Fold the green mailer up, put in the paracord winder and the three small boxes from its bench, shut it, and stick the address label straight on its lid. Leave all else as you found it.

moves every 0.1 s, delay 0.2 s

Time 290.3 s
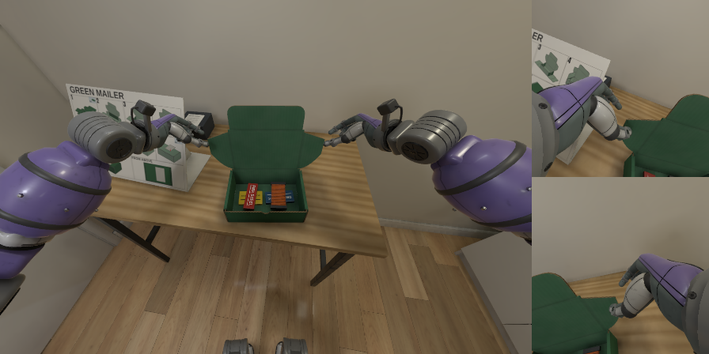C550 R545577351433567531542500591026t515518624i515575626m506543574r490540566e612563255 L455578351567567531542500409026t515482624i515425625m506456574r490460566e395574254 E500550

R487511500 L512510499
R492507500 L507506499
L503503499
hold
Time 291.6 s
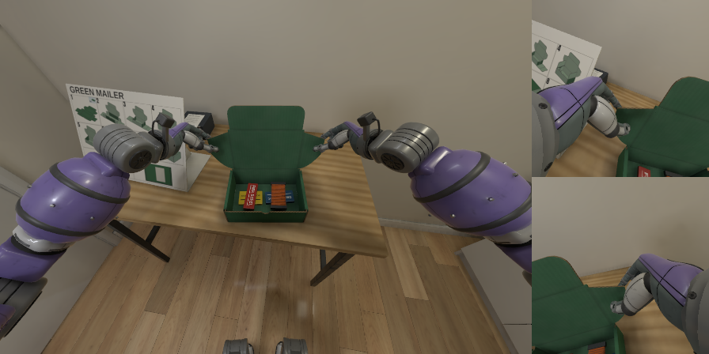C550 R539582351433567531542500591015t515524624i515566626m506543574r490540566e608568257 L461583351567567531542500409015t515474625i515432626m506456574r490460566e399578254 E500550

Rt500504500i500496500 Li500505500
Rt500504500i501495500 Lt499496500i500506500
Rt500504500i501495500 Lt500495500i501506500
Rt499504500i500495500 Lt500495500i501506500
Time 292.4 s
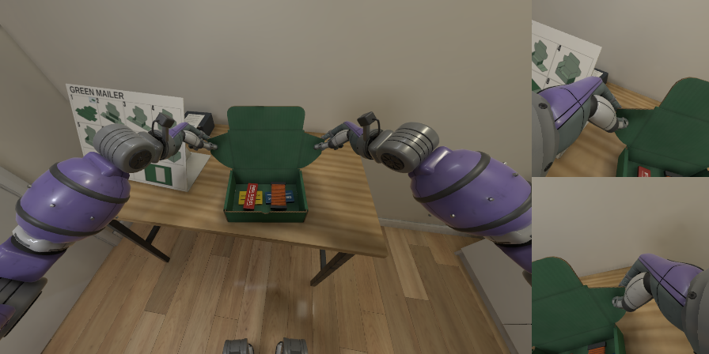C550 R539582351433567531542500591001t515533624i516555626m506543574r490540566e608568256 L461583351567567531542500409000t515463625i516445626m506456574r490460566e399578254 E500550

Rt500502499i500497499 Lt501489496i501510497m500500498r500500498
Rt501507497i501492497m500500498r500500498 L500500501500499500500t502483494i502514495m500500497r500500497
Rt502512496i503487495m500500497r500500497 Lt502482493i502512495m500500497r500500497
Rt502514495i503486494m500500497r500500497 Lm500500497r500500497
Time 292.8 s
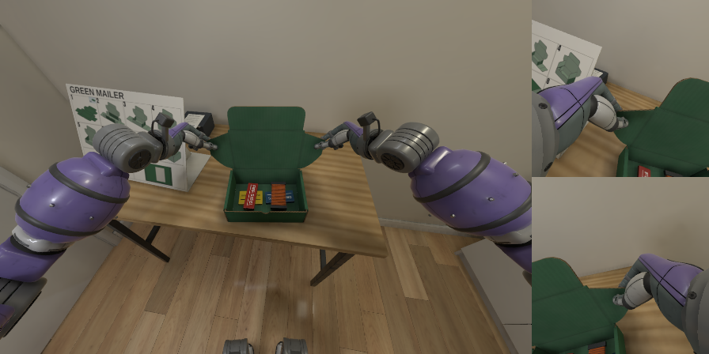C550 R539582351433567531542500591000t515536625i516552626m506543574r490540566e608568257 L461583350568567531542500409000t515464625i517449625m506456574r490460565e399578254 E500550

Ri502487495m500500497r500500497 L500500500t502484494m500500497r500500497
Rm500500497r500500497 Lm500500497r500500497
Rt501512496m500500497r500500497
Rm500500497r500501497 Lm500500497r500499497
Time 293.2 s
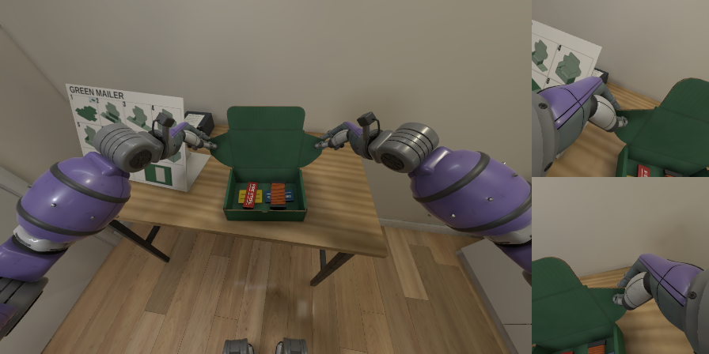C550 R539583351433567531542500591000t516538624i519550625m506543571r490540562e608568257 L461583351567567531542500409000t515462624i517449625m506456570r490460561e399578254 E500550

hold
R500500499m500500497r500501497 L500500499m500500497r500499498
R499500496501503501500 L501500497501497499500
R497499493501506502500m500500497r500501498 L502501494501495498500m500499497r500499499
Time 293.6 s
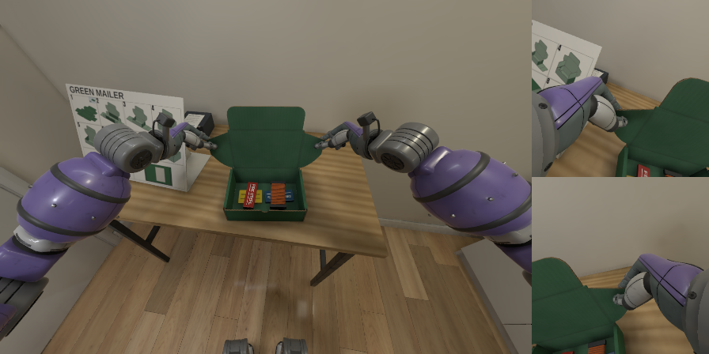C550 R539582351433567531542500591000t515537624i518550625m506544567r490541558e608568257 L461583351567567531542500409000t515462624i517449625m506456566r490459557e399578254 E500550

R496499492501507502500 L503501492501494498500
R495499491501508502500 L503502492501493498500
R495500492502508503500t503512496m500501499r500501500 L505502493502492497500
R494500493502508503500 L506501493502492497500
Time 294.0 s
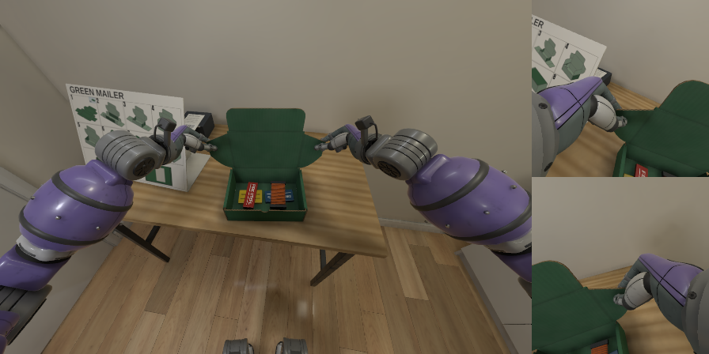C550 R538582348434565537550500587000t514538624i518551625m506544564r490542556e608570255 L461583349566565537549500413000t514461624i517448626m506455563r490458556e400580252 E500550

R493500493502508503500 L506501493502492497500e510511493
R493500493502508503500 L506500493502492497500t505488496i503515494r500499499
R492500493503508503500 L507501493502492497500
R491501493503508503500t506510497e488514499 L509501493503492496500
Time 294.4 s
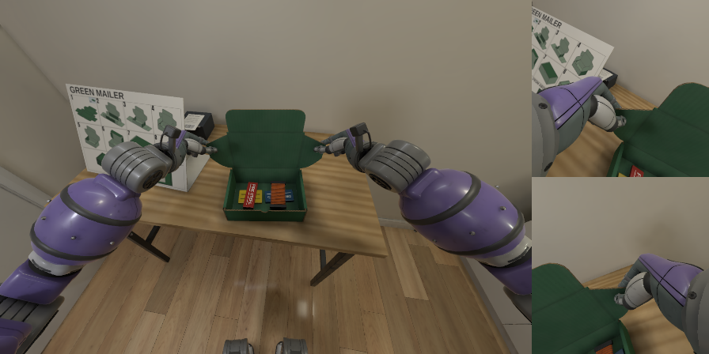C550 R537582346437562547560500580000t513539623i518551626m506545563r490543556e605575253 L462584346564561546559500419000t513459623i516447626m506455563r490458556e404585249 E500550

R490500494503508503500 L510501493503492496500
R490500494503508503500 L510500493503492497500t505491497
R490500494503508503500 L510500494502492497500
R490501494503508503500 L510500495503492497500
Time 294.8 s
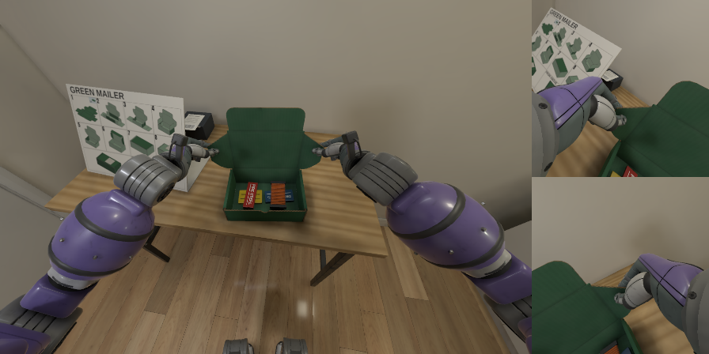C550 R536582344441557557569499572000t514540623i517553626m506545563r490543556e601580252 L464584344560557556568500427000t515458623i518446626m506455563r490457555e409590246 E500550

R490501495503508503500 L510500495503492497500
R491500495503508503500 L509501495503492498500
L507500497
R496500499 Le503501501
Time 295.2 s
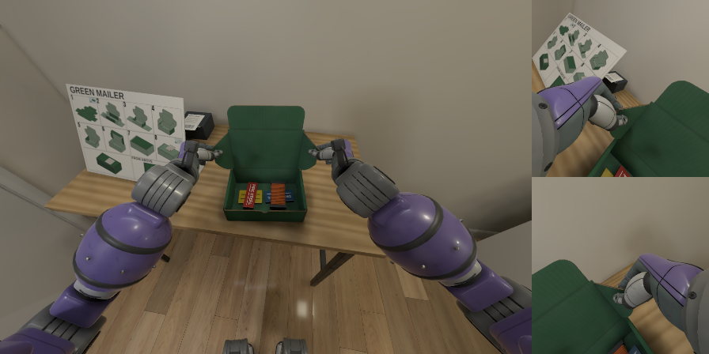C550 R533582342446553566577499563000t516539623i517552626m506545563r490543556e594586251 L466583342555552565577500436000t516459623i518446626m506455563r490457555e417596244 E500550

L503500500500500499500
hold
hold
R496500499501501501500 L503500499501499500500
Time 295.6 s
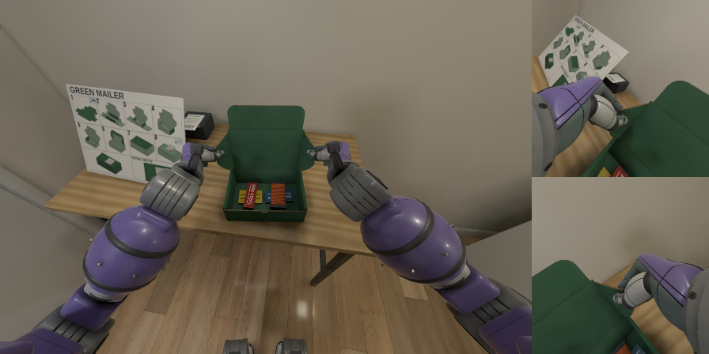C550 R532582341448552568579500561000t516539624i517552626m506545563r490543556e591589251 L467583342553551568579500438000t517459624i519446626m506455563r490457555e420597243 E500550

R495499499502503502500 L505500499502498499500
R494499498502504502500 L506499499502497498500
R494499498502504501500 L506499499502497498500
R494500498502504501500 L506499499502497499500
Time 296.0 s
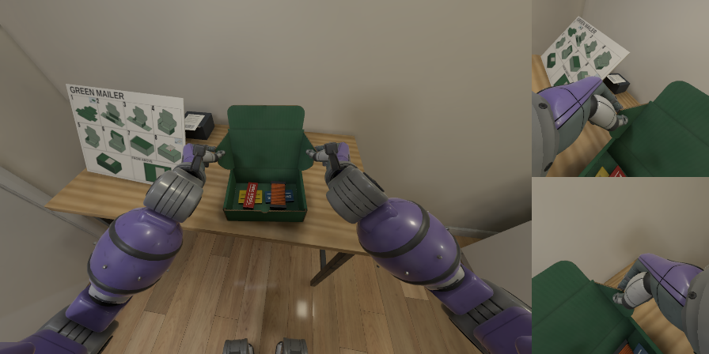C550 R532582341449550571581500558000t516539624i517552626m506545563r490543556e590590251 L468583342552550570580500440000t517459624i518446626m506455563r490457555e421598243 E500550

R493500499502504502500e490505502 L506500498502497498500
R492501499502504502500t502510496 L508500498502496498500
R491501498502505501500 L509501498502495499500
R491501497502505501500 L510501498502495499500
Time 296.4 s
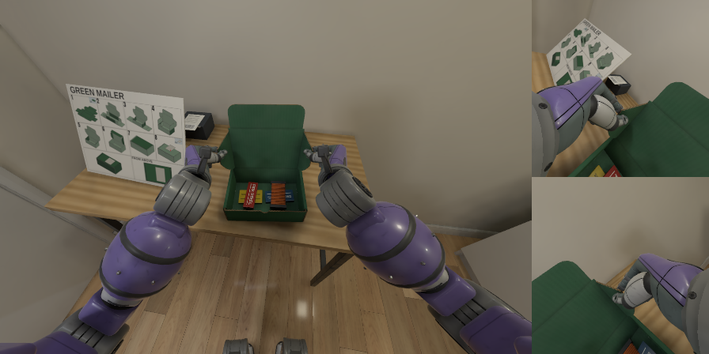C550 R530581341453547575585500553000t517539624i517552626m506545563r490543556e586592251 L469583341549547574583500445000t517460624i518446626m506455563r490457555e425600242 E500550

R491500497502505501500 L509501497502495499500
R491501498502504501500 L508501498502495499500
R491501498502504501500 L509501498502496499500
R491501499501503501500t500511496i502484493 L509500499502497499500e509502501
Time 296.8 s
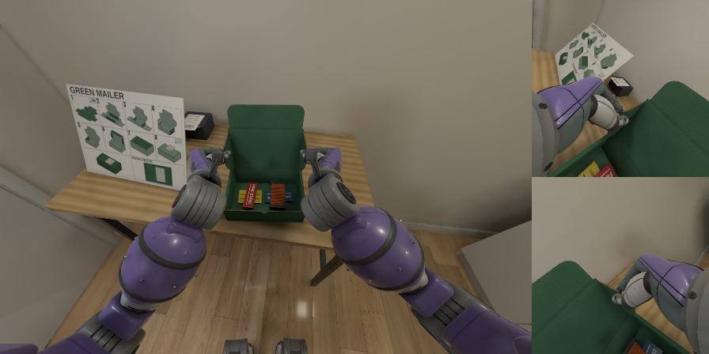C550 R528582340459544580589500546000t517538624i517552626m506545563r490543556e580595251 L472583340543544579588500452000t518460624i518446626m506455563r490457555e432602241 E500550

R491501499501502501500 L509500499501498499500
hold
R495500499500500500500
L504500500t500488496i501518493
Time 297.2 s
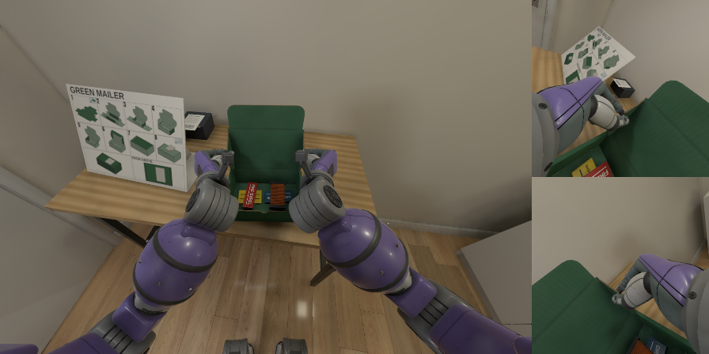C550 R526582340463542583591500541000t517538624i516553626m506545563r490543556e575597252 L474583340539542582590500457000t518461624i518445626m506455563r490457555e436604241 E500550

hold
R496501500
R496502497501498501500t499511496 L504502497501501499500
R495504493502498501500 L504504494502501499500
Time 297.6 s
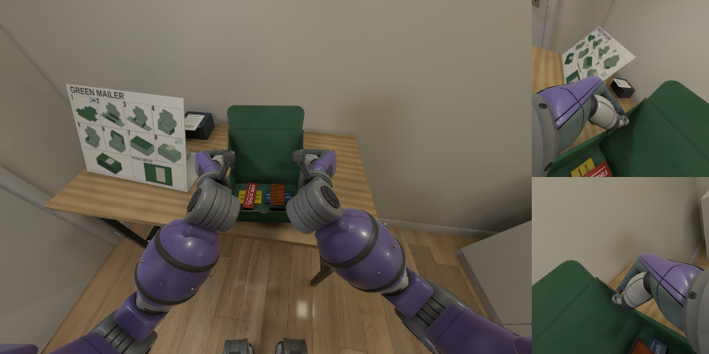C550 R526582339464542583592499540000t517538624i516553626m506545563r490543556e574597252 L474583340539542582590500457000t518461624i517445626m506455563r490457555e437604241 E500550

R495504491502499501500 L503505492502502499500
R495504491502499502500 L503506492502502499500
R495505492502498502500e504501493 L503506492502502498500
R495506492502498501500 L504506492502502498500
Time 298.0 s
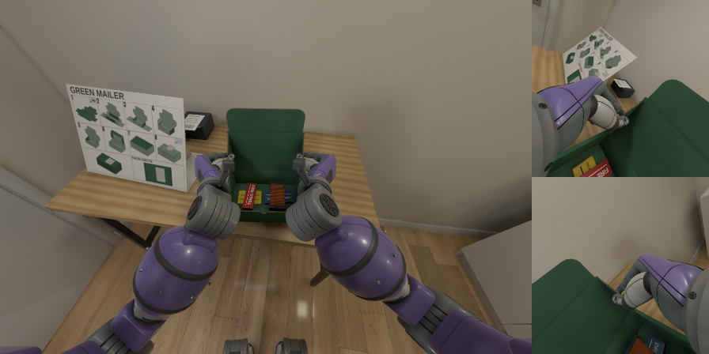C550 R525583337464540584592499539000t516538624i516554626m506545563r490543556e574598249 L474584338539540583590501457000t517461624i517446626m506455563r490457555e436604238 E500550

R495507492502498501500 L504507492
R495507492502498501500 L504508492501501499500
R496508492501498501500 L503509492501501499500
R496508493501498502500 L503509493501502498500t500488496
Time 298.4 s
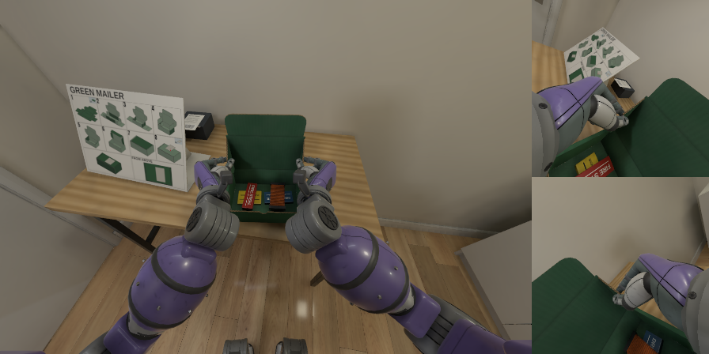C550 R525584334463536586592499539000t516537624i516554626m506545563r490543556e576599246 L474586335540536584590501457000t517461624i517445626m506455563r490457555e435605233 E500550

R496509493501498502500 L503509493502502498500
R496509494501498501500 L503509493
R496507496
R496504499
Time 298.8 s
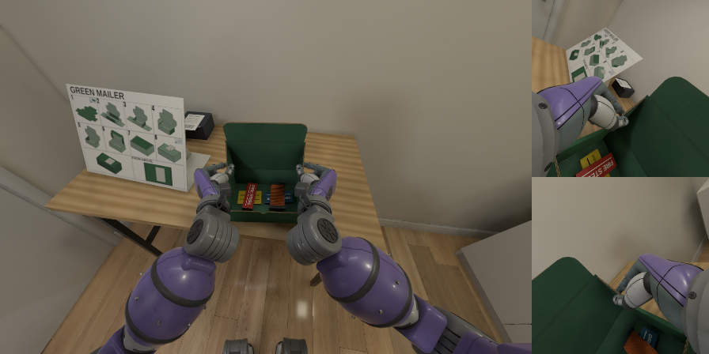C550 R525587331463532587592500540000t515537624i517554626m506545563r490543556e577600242 L474588332540532586590500457000t516461624i517445626m506455563r490457555e434605228 E500550

hold
hold
R496506498500498501500 L503506497500502499500
R496509495 L503509495e494498493
R496511493500499501500 L503511493501502499500
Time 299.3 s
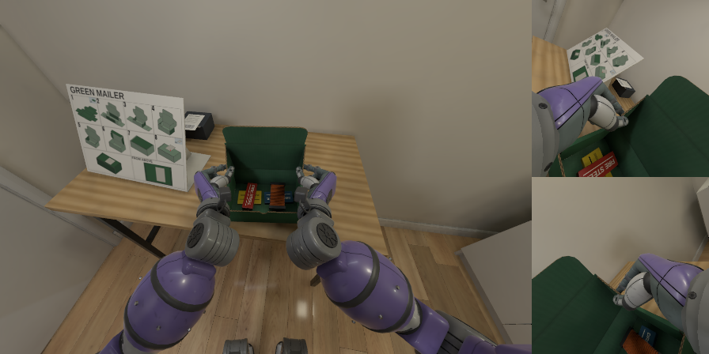C550 R525587330463532587592499540000t514537624i517554626m506545563r490543556e578600240 L474589331540532586590500457000t516461624i517445627m506455563r490457555e434605227 E500550

R496510494500499501500 L503511494
R496511494e504500494 L504511494500502499500
R496511494500498500500 L504511494500502499500
R497511494501498500500 L503511494500501499500
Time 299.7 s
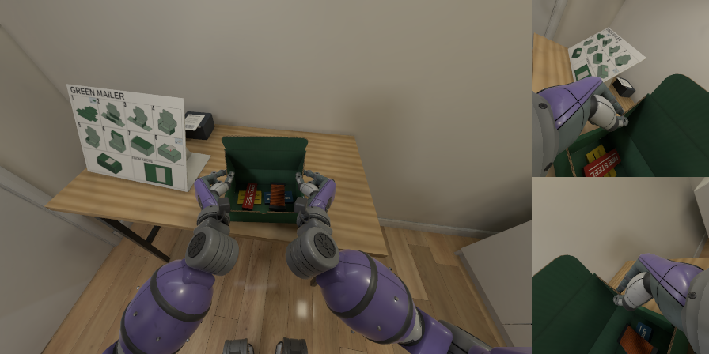C550 R525590327463529588592500539000t514537623i517554626m506545563r490543556e578600237 L474592328541529586590501457000t516461624i517445627m506455563r490457555e432604223 E500550

R497511495501498501500 L503511495500501499500
R497511496 L503511496501502499500
R497511496500499501500 L503511496501502499500
R497512496 L502512496
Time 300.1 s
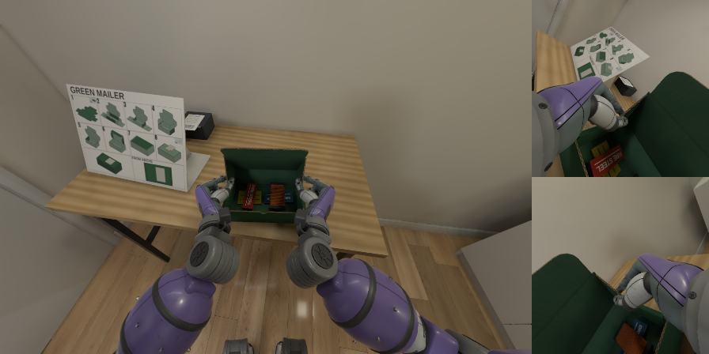C550 R525593325462527589592499539000t514537623i517554626m506545563r490543556e580600234 L474595326541527587590500457000t516461624i517445627m506455563r490457555e432604219 E500550

R497511497500498501500 L502511497500501499500e496498496
R497508498t503511497i503482493 L502508498
hold
hold
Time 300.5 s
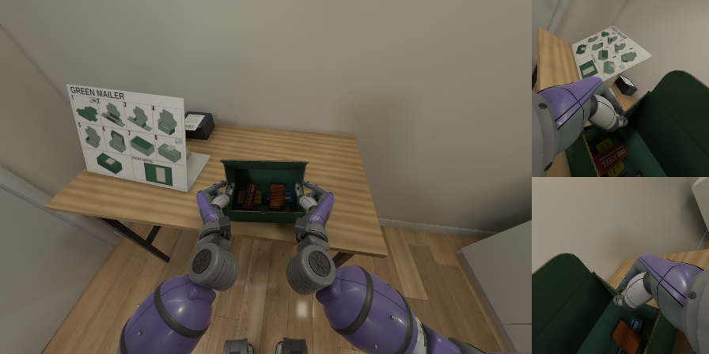C550 R525597323462525589592500539000t514537623i517554626m506545563r490543556e580600231 L474598325542525587590500457000t516461624i517445627m506455563r490457555e431604216 E500550

hold
R497504500497499499500 L502504500497502501500
R497506499495499498500 L502505499494502502500
R497507499494498498500 L502505499493501503500
R498507499493498498500 L503505499493501503500
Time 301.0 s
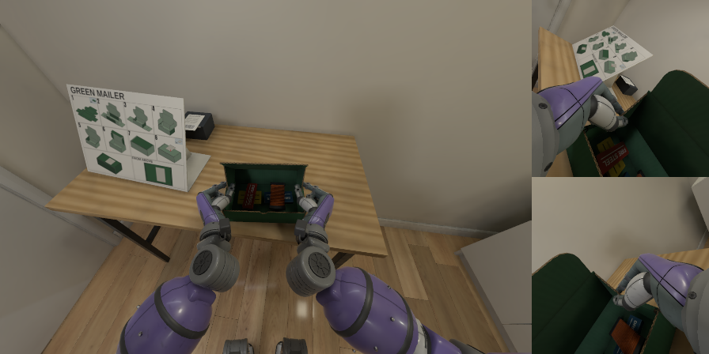C550 R525597323462526589592500539000t514537624i517554626m506545563r490543556e580600231 L474599324542526587590500457000t516461624i517445627m506455563r490457555e430603216 E500550

R498507499493499498500e501500504 L503505499493502503500
R497507499494499498500 L502505499494502502500
R497506499496498498500 L502504500495502501500
hold
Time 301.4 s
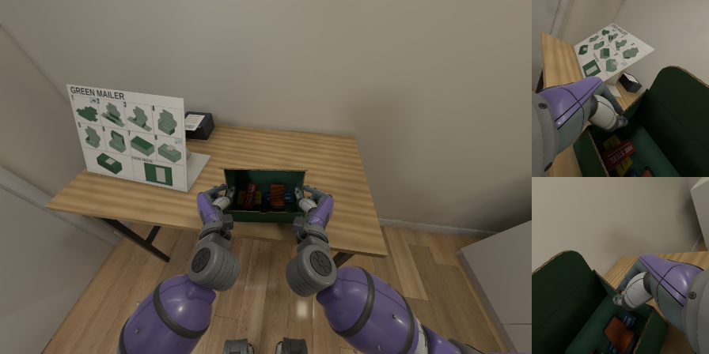C550 R525599322463534587592500539000t515537624i517553626m506545563r490543556e580600231 L474601324540535585590501457000t515461624i517445627m506455563r490457555e431604217 E500550

hold
hold
R500502500 L500501500500501500500
R502502500 L498501501
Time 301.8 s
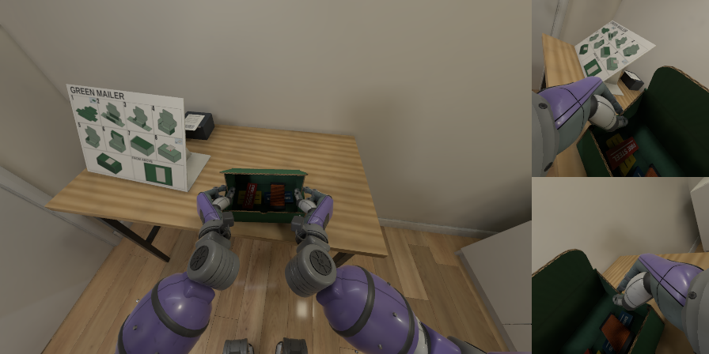C550 R525600321463536586592499540000t516537624i517553626m506545563r490543556e580600231 L474601323540539583590500456000t515461624i517445626m506455563r490457555e431604217 E500550

R503502500 L497501501
R503502500 L497501500
hold
R500502500
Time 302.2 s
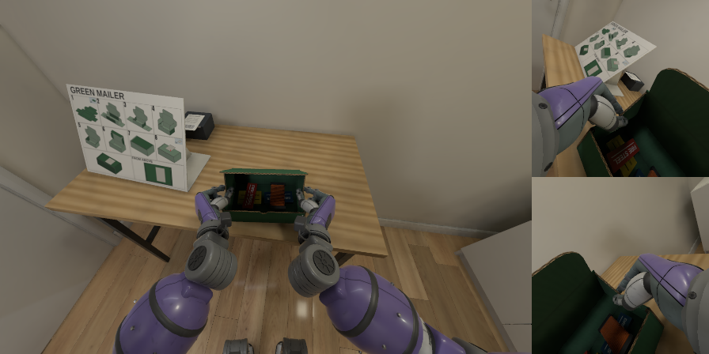C550 R526600321463537585592499540000t515537624i517552626m506545563r490543556e581599231 L472601323540538583590501457000t515461624i517446626m506455563r490457555e430603217 E500550

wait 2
Rt500506498i501492497
Rt500501500i500501500
Rt500499500
Rt500498500i500501500
Rt500498500i500501500
Rt500497500i500502500
Rt500491500i499512499m500500503r500499504
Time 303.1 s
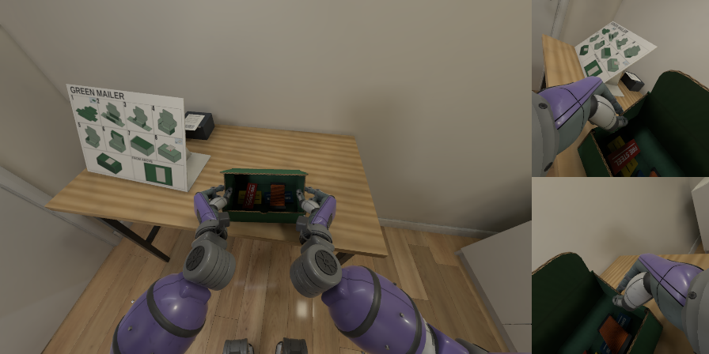C550 R527601321462537585591500540000t515535624i517554626m506545563r490543556e582599231 L472601323540538583590500456000t515461624i517446626m506455563r490457555e429603217 E500550

Rt500491500i498515498m500499504r500498506
Rt500495500i498511499m500499508r500498507
Ri499504500r500499505
Ri500499501m500501504r500499504
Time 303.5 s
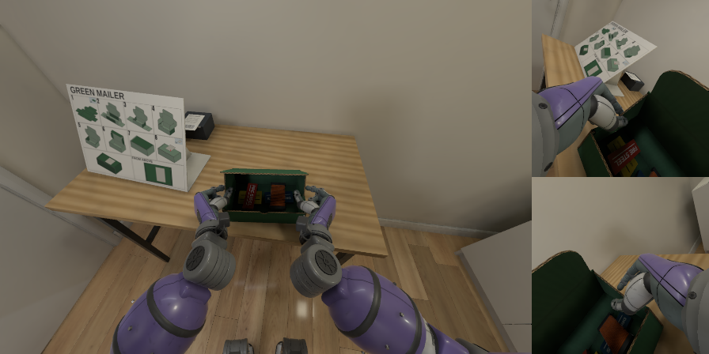C550 R526601321462537585591500541013t515527624i516566625m506544566r490541561e582599231 L472601323540538583590500456000t515461624i517447626m506455563r490457555e429603217 E500550

Rm500500502r500500502
Rm500500502
Rm500500502
Rm500500502
R500500498
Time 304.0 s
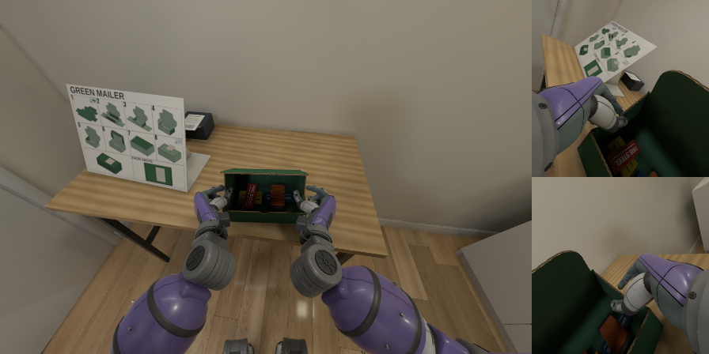C550 R526601321462537585591500541014t515526624i515567625m506543573r490540566e582599231 L472601323540538583590500456000t515461624i517447626m506455563r490457555e429603217 E500550

R501499493
R502498489
R502497489
R501497489 Lt503488496i503518493
R501498489
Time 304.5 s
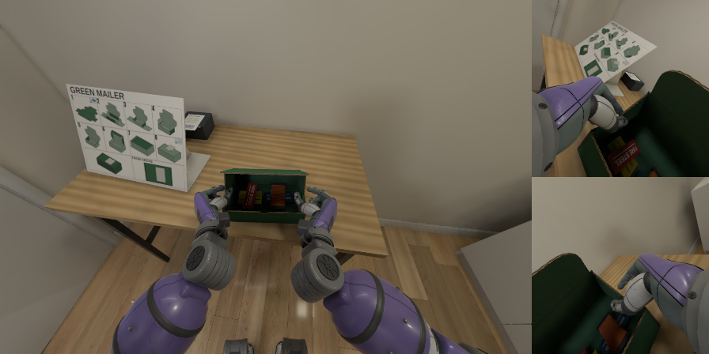C550 R527600319462537585591500541014t515526624i515567625m506543574r490540566e583599229 L472601323540538583590500456000t515461624i517447626m506455563r490457555e429603217 E500550

R501498489e503499495
R501497489
R504497492
R510496496
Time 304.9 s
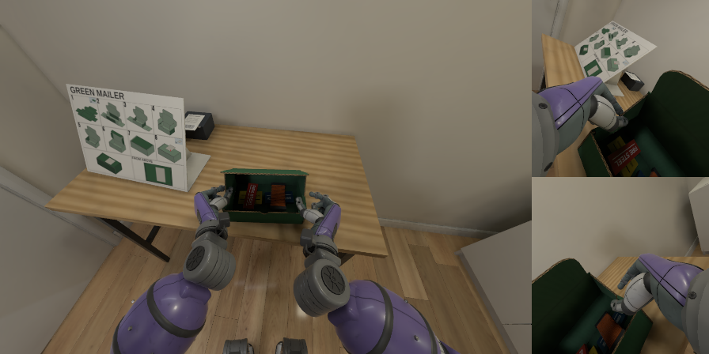C550 R527599314462537585591500541014t515526624i515567625m506543574r490540566e584598226 L472601323540538583590500456000t516462624i516447626m506455563r490457555e429603217 E500550

R514496500499499499500
R515495501499498499500
R515495501499498499500e519487502
R515496501499498499500
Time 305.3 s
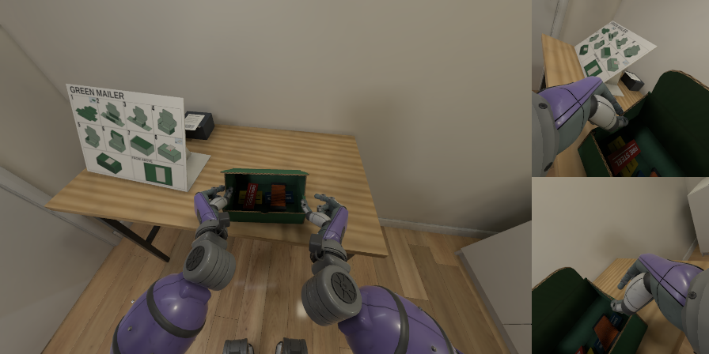C550 R531597312462538584591499541014t515526624i515567625m506543574r490540566e588596224 L472601323540538583590500456000t516462624i517447626m506455563r490457555e429603217 E500550

R515493509498497497500
R512490521495493495500
R510486530494490493500e522479528
R510486533494488492500
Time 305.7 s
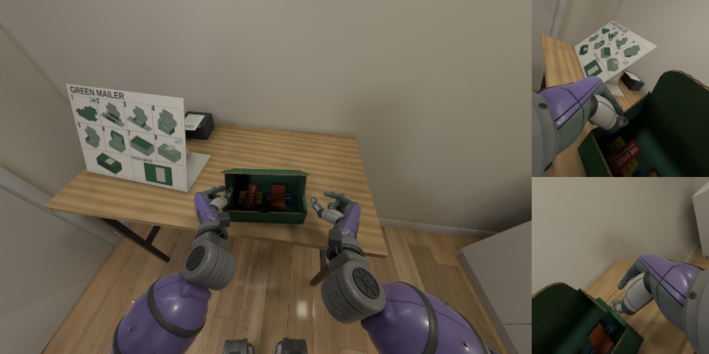C550 R537596313460540582589498545014t515526624i515567625m506543574r490540566e596591225 L472601323540538583590500456000t516462624i517447626m506455563r490457555e429603217 E500550

R511486532493488492500
R510485532493488493500
R506483529493488493500
R501480524493488492500
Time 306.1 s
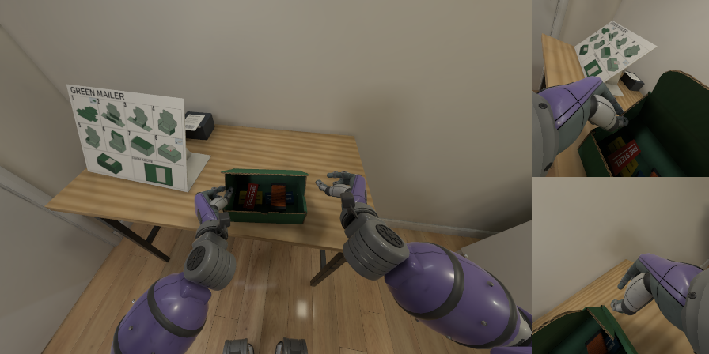C550 R541591326453552571581494558014t515526624i515567625m506543574r490540566e605582237 L472602323540538583590500456000t516462624i517448626m506455563r490457555e429603217 E500550

R496477519493487491500e508477530
R494476518492487491500
R493476518492487491500
R493476518492487491500 Lt501487495i503516493
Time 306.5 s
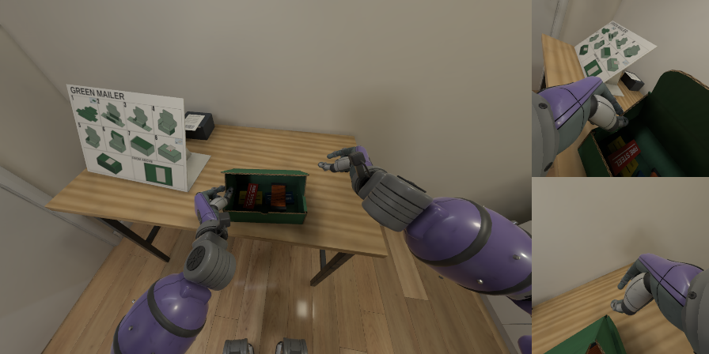C550 R541583336448564557569492572014t515526624i515567625m506543574r490540566e609572248 L472602323540538583590500456000t516462624i517448626m506455563r490457555e429603217 E500550

R489480514493487492500
R481484508493487493500
R475488503493488493500
R473489501494489493500e483491528
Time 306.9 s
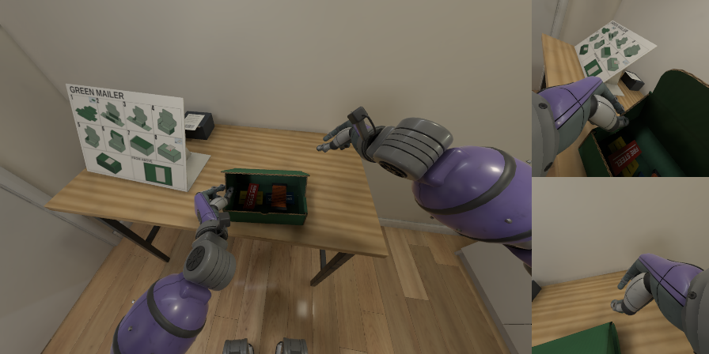C550 R538574342448576539553492584014t515526624i515567625m506543574r490540566e608565260 L472602323540539583590500456000t518463624i521448626m506455563r490457555e430603217 E500550

R473489501494489493500
R473488501494489493500
R473489501494489493500
R473489501494489493500
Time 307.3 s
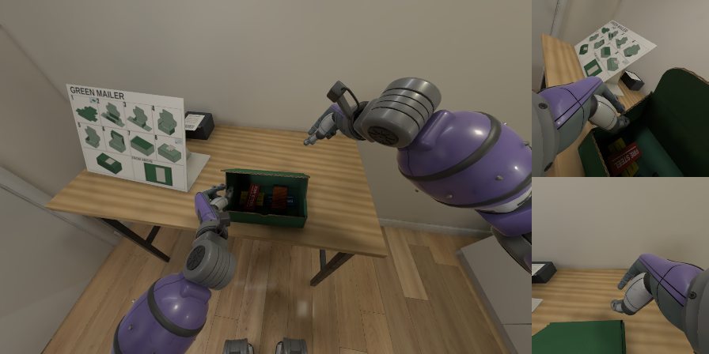C550 R527569342451584524538496593014t515526624i515567625m506543574r490540566e601562272 L472602323541539583590500456000t518463624i522449626m506455563r490457555e430603217 E500550

R470491499494489493500
R466495494495491493500
R462497491495491494500
R461499490495491494500e469491521
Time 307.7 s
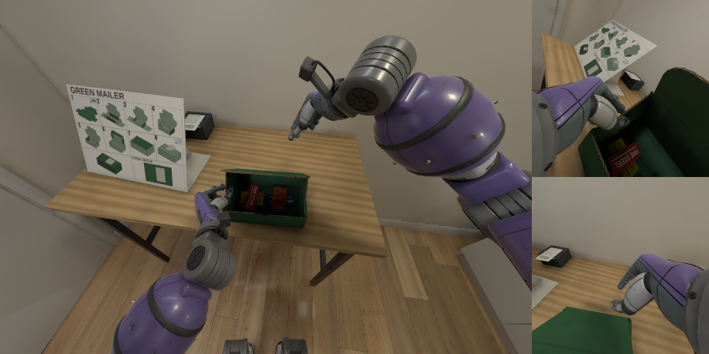C550 R516565342458590509522501597014t515526624i515567625m506543574r490540566e591557284 L472602323541539583590500456000t518463624i522449626m506455563r490457555e429603217 E500550

R461500491495491494500
R461500491495492495500
R460500490495492495500 Lt500486495i497516493
R460500490495491494500
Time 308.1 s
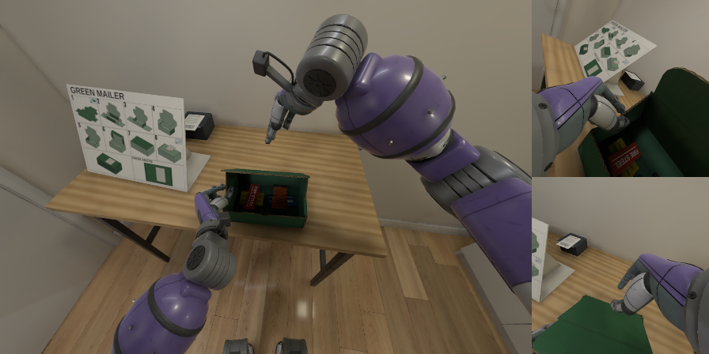C550 R500565338466594497510507599014t515526624i515567625m506543574r490540566e578554293 L472602323540539583590500456000t518463624i522449626m506455563r490457555e429603217 E500550

R470500493496493495500
R485499497 L500499500t500485495
R497500499500499500500
hold
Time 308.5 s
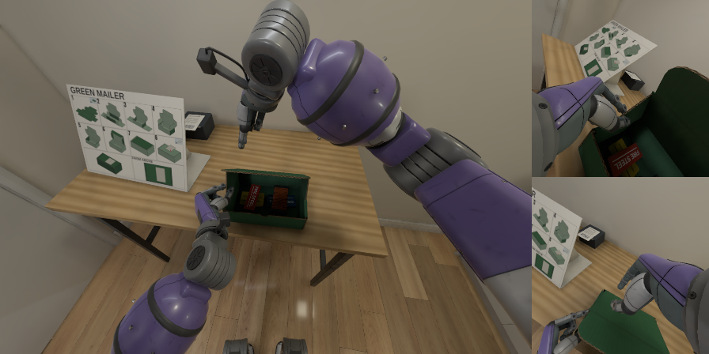C550 R485565333474596487499514599014t515526624i515567625m506543574r490540566e563551298 L472602323540539583590500456000t520464625i525451625m506455563r490457555e430603217 E500550

hold
Rt500499501i500502501m500500501 Lt501484495i494515493
Rt499491502i500511502m499501509r500499505
Rt499478502i501523502m498513534r499500525
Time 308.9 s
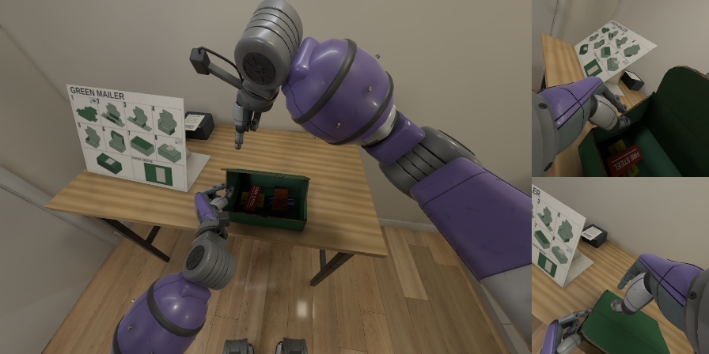C550 R484565333474596486498514599014t515526624i515567625m506543574r490540566e563551298 L472602323541539583590500456000t520464625i526451625m506455563r490457555e429603217 E500550

Rt500468499i502528499m498544547r498527550 Li499512495
Rt501471497i502526496m499558537r498555549
Ri505515496m500541515r498563526 Li501510496
Ri503507498m500520501r500535505
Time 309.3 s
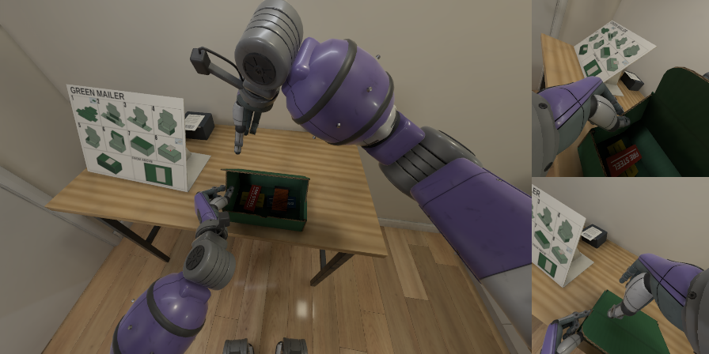C550 R484565333474596487498514599053t514505626i516590628m504557610r489542596e563551298 L472601323541538583590500456000t519464625i517451625m506455563r490457555e429603217 E500550

Ri503502499m500510499r500517498 Lt501484495
Ri501501500m500507500r500507499
Rt500503501i500492501m500494500r500498499
R500503498500502500500t500508501i500486501m500487500r500490500
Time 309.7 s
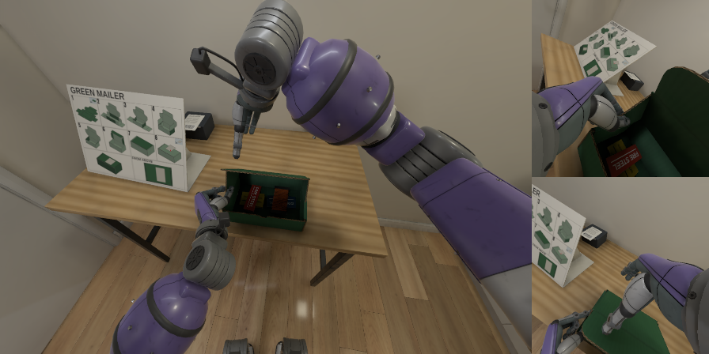C550 R485565333474596487498514599096t515488623i521605624m504602625r488602622e563551298 L472601323541538583590500456000t519463625i517451625m506455563r490457555e429603217 E500550

R500506496500503500500t500511501i500485501m500488500r500489500 Lt500485494
R499508495500503500500t500512500i500488500m500488500r500489500
R499509494500503500500t500512500i500494500m500489500r500489500
R499509494500504500500t500512500i500495500m500495500r500490500e502503499
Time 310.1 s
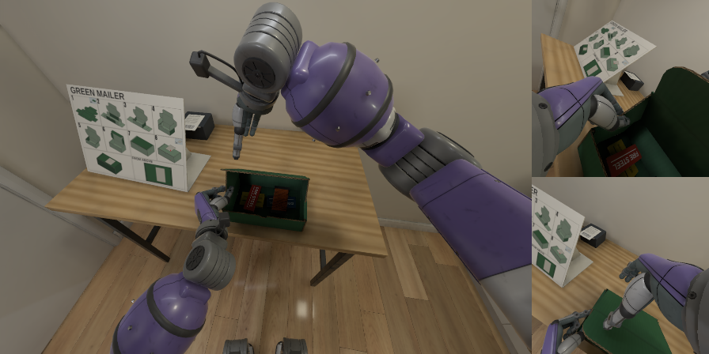C550 R485566333474596487501513599082t515496624i521592625m504593625r488596622e563552298 L472601323541538583590500456000t519463625i517450625m506455563r490457555e429603217 E500550

R500508495500504500500t500505500i500496500m500496500r500496500
R500508495500503500500t500504500m500498500r500497500
R500508495500503500500t500508500i500495500m500496500 Lt499485495
R500508495500503500500t500502500i500499500m500499500
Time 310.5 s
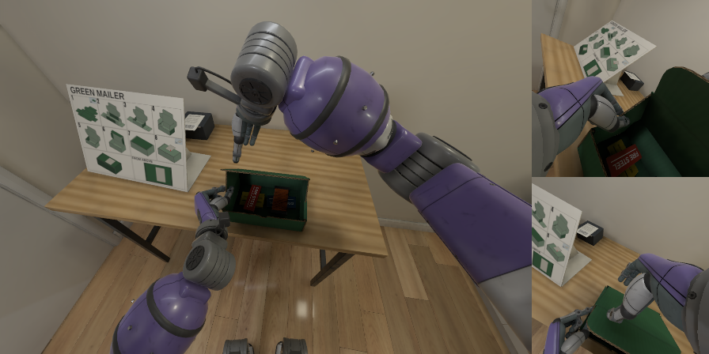C550 R484570330473596489506513599060t515509624i521584625m504584625r488584622e563553298 L472601323541538583590500456000t519463625i517450625m506455563r490457555e429603217 E500550

R499508495500503500500i500501500
R499505497500502500500m500501500
hold
hold
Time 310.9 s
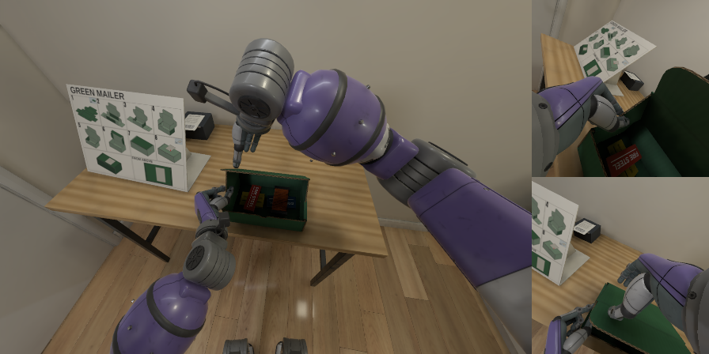C550 R484573328473596490510513599054t515513624i521581625m504582625r488583622e563555297 L472601323541538583590500456000t518463625i517450625m506455563r490457555e429603217 E500550

R500501498 Lt498484495
R499502496
R499503495
R499504495t499498500
